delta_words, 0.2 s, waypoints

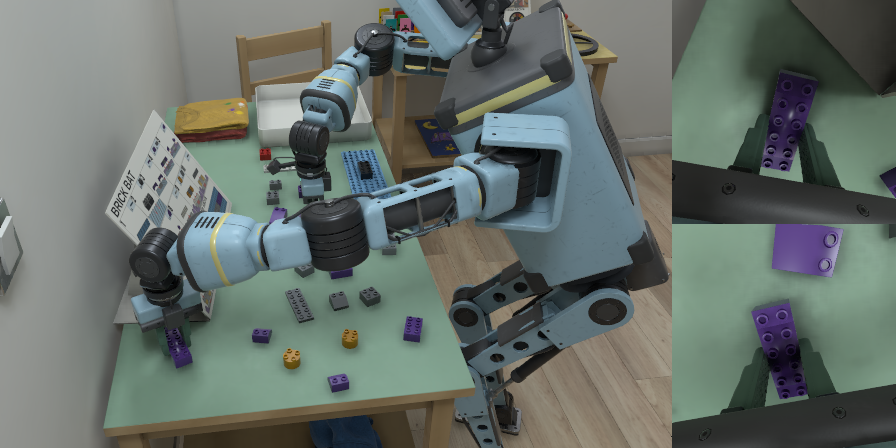R -66 868 1272, 0 100 0, -12 0 99, 30. L -308 868 861, 0 100 0, 87 0 50, 30. Base. Camera 893, -1 57 82, 100 1 0

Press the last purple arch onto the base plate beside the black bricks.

R right 5 up 24 away 13 cw 4 close 30 L right 13 up 27 away 4 cw 4 close 30
